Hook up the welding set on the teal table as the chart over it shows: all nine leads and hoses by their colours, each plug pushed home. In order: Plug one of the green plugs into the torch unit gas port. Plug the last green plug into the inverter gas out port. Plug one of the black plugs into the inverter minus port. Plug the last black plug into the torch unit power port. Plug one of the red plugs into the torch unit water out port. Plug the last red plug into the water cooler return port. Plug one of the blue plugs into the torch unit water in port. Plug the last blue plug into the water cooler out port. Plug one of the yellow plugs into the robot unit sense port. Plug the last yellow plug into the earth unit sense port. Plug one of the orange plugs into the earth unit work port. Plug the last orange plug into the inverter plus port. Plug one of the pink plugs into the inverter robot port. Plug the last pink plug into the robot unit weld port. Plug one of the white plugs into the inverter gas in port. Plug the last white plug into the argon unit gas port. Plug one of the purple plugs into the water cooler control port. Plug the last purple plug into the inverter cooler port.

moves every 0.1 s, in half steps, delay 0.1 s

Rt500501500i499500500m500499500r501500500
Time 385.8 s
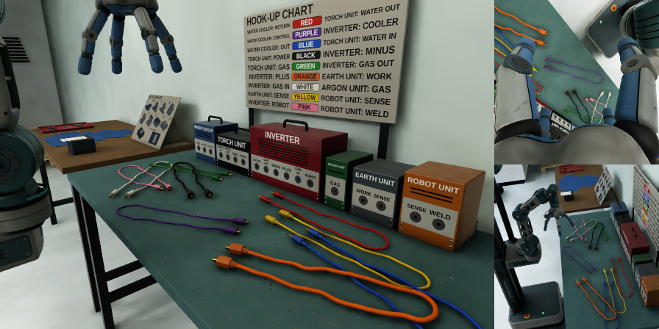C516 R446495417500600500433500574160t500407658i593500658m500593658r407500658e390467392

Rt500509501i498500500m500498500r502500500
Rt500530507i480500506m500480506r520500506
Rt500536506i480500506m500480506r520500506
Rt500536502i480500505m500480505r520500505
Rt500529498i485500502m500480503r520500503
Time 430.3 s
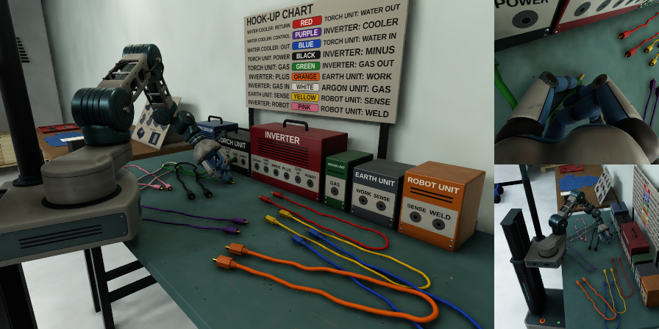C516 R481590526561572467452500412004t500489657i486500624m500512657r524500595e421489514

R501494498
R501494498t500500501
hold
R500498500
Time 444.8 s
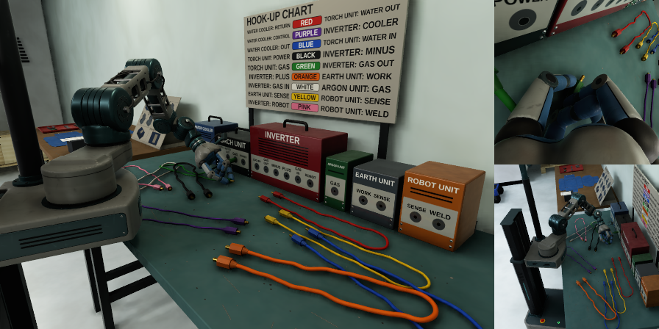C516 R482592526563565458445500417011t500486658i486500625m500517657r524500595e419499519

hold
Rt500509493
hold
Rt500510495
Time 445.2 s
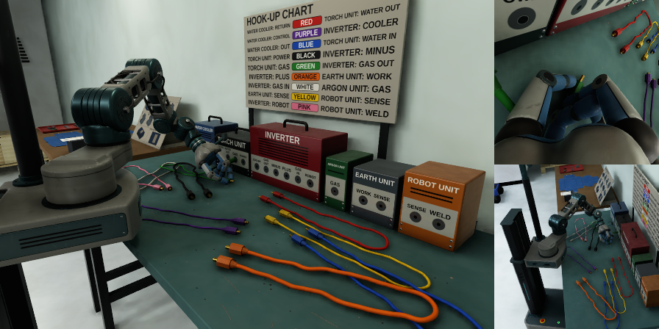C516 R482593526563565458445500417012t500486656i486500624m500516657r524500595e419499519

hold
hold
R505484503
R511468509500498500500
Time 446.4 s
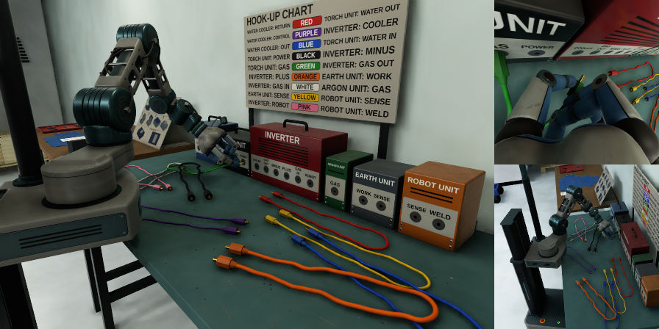C516 R491576526572569492489499401011t500486657i486500625m500516657r524500595e422476504

R548484458501444507500
R547494457499444506500
R544506458499448506500
R538518464499452506500
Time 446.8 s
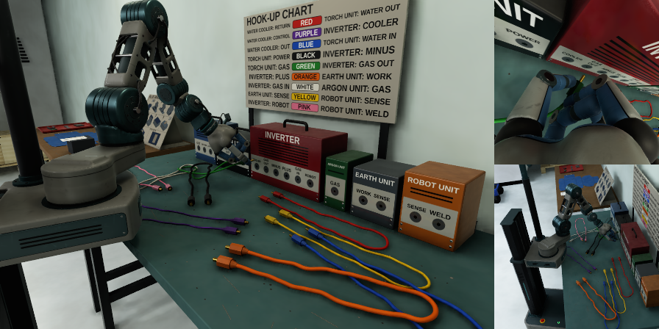C516 R501574518565572522532499405011t500486657i486500625m500516657r524500595e437462484

R533526473499456506500e578494445
R530528480497460505500e573502456
R524526490498472503500e563508473
R517526498501482503500e551512490
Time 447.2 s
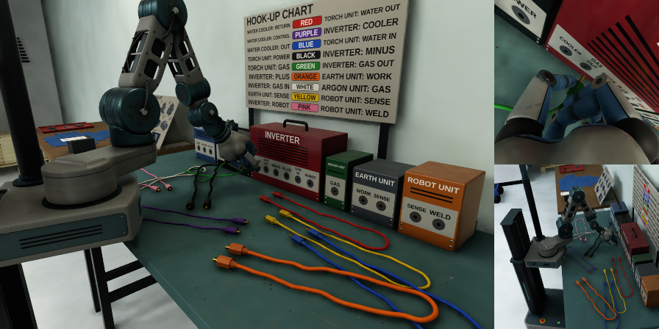C516 R506578514556575536555499416011t500486657i486500625m500516657r524500595e449462476

R511518501
hold
hold
hold
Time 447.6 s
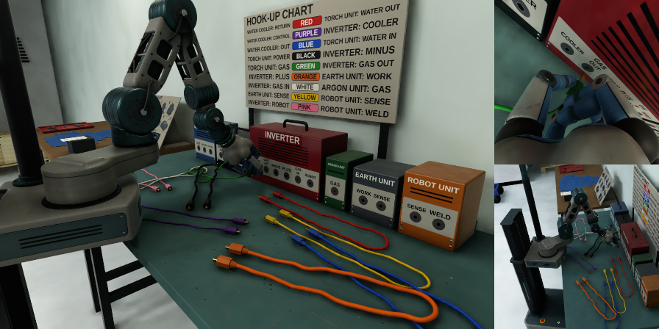C516 R507581514554575539559500419011t500486657i486500625m500516657r524500595e455464475

hold
hold
R504502505500496500500
R510502508500494500500
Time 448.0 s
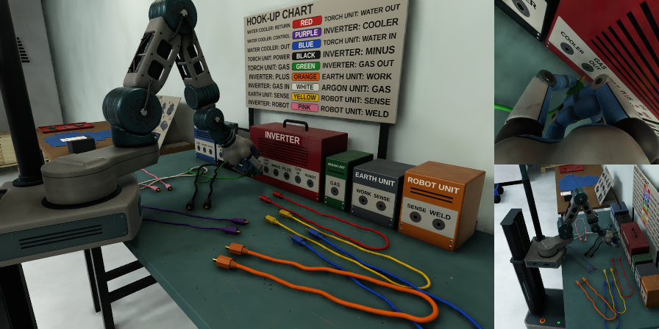C516 R508581514553575539559500419011t500486657i486500625m500516657r524500595e455464475

R511502509
R511500509500496500500
R508500507
R507500504502498501500
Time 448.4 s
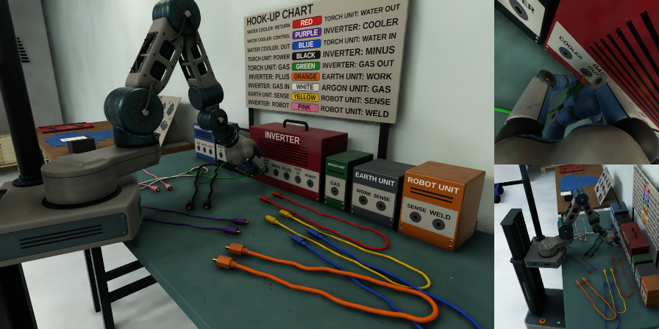C516 R510582516552575541562500421011t500486657i486500625m500516657r524500595e457464475

R505500503502498501500
hold
hold
hold
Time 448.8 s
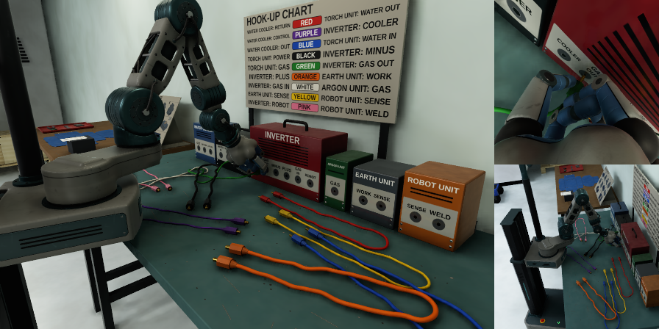C516 R510582517552575542562501422011t500486657i486500625m500516657r524500595e459465475

hold
R500500500
hold
hold
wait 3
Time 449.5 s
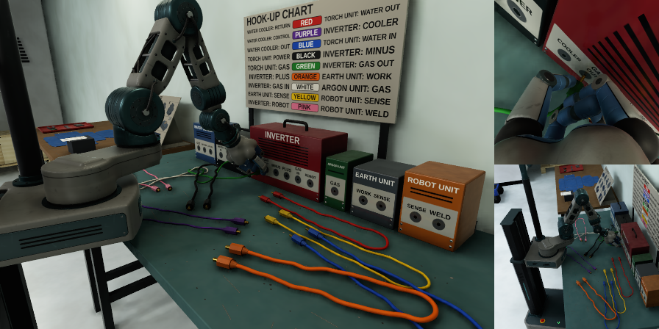C516 R510582517552575542562501422011t500486657i486500625m500516657r524500595e459465475

hold
R500498500
R501498503
R504498505
R508500507
hold
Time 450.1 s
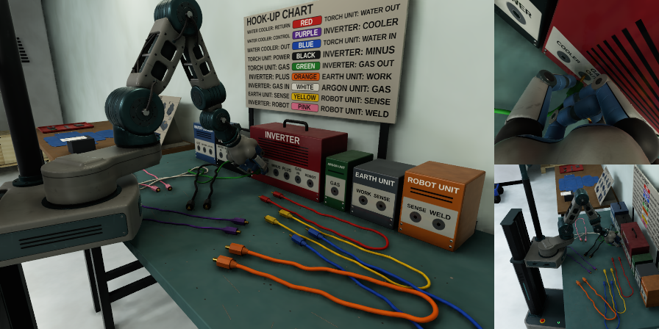C516 R511582518552575542562501422011t500486657i486500625m500516657r524500595e459465475

hold
hold
hold
hold
hold
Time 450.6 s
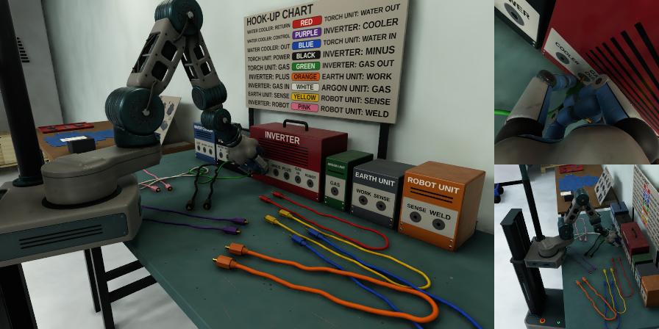C516 R511582518552575542562501422011t500486657i486500625m500516657r524500595e459465475

R505498503
R510498506
R512498507
R510498506
R512498507
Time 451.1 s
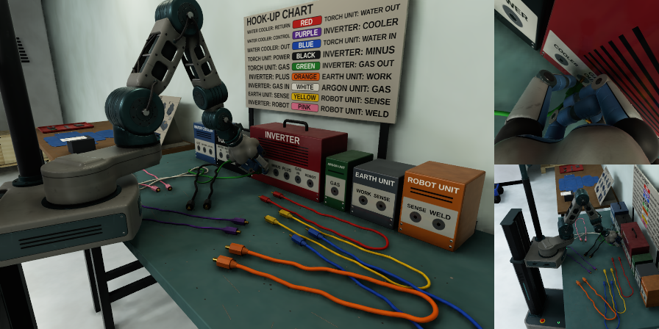C516 R512582519551575542562501422011t500486657i486500625m500516657r524500595e459465475

hold
R509498505
hold
hold
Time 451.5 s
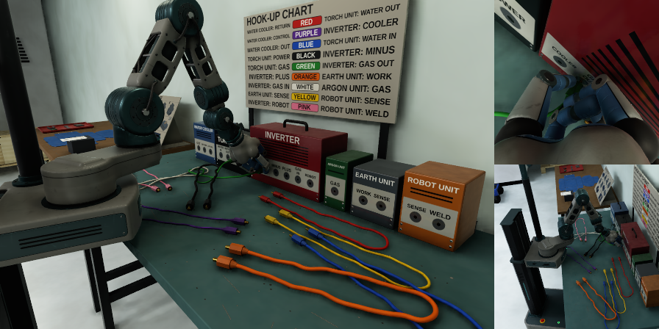C516 R513581519551575541563501422011t500486657i486500625m500516657r524500595e459465475

Rt500492500m500505500
Rt500493499
Rt500493499m500505500
Rt500495500m500506500
Rt500499501m500503500
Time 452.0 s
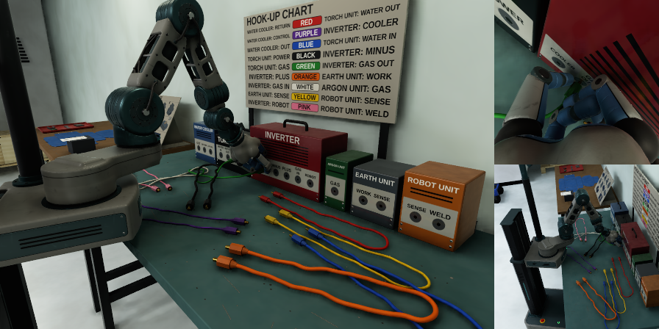C516 R513581519552575542563500422023t500479656i485500624m500521657r524500595e460465475

Rt500501501m500501500
Rt500502501
Rt500502500
hold
